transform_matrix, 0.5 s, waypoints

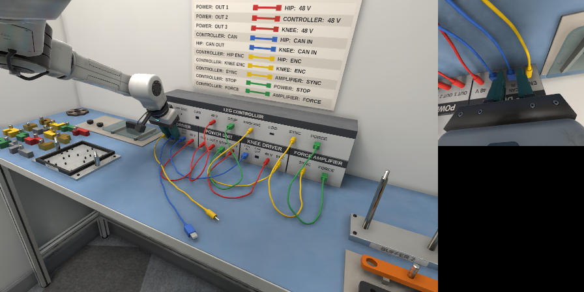R 886 319 43, 50 0 -86, -1 100 0, 27. Base. Camera 218 -197 407, 81 39 -44, 46 -89 4
matrix: -0.865 -0.005 0.502 0.886 -0.006 1.000 0.000 0.319 -0.502 -0.003 -0.865 0.043; gripper: 0.027
base: 0.000 0.000 0.000

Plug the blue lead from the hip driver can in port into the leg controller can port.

matrix: -0.861 0.039 0.508 0.874 0.034 0.999 -0.019 0.317 -0.508 0.001 -0.861 0.063
